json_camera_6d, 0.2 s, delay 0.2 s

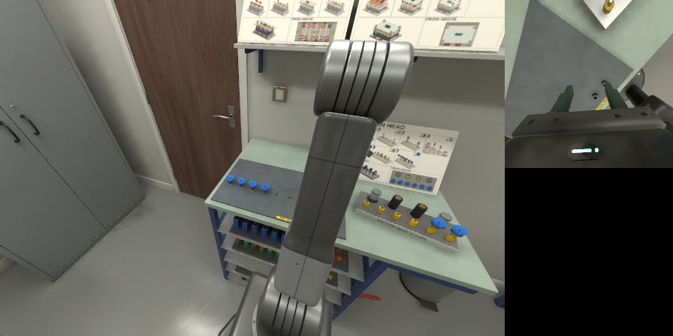R 319 69 725, 1 78 63, 29 60 -75, 60. Base. Camera 1533, 0 -78 -63
{"arm": {"position": [0.319, 0.069, 0.725], "rotation": [0.958, -0.184, 0.220, 0.287, 0.598, -0.748], "gripper": 0.060}, "base": [0.000, 0.000, 0.000]}

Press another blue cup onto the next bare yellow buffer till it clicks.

{"arm": {"position": [0.225, 0.047, 0.754], "rotation": [0.941, -0.211, 0.266, 0.339, 0.593, -0.731], "gripper": 0.060}, "base": [0.000, 0.000, 0.000]}
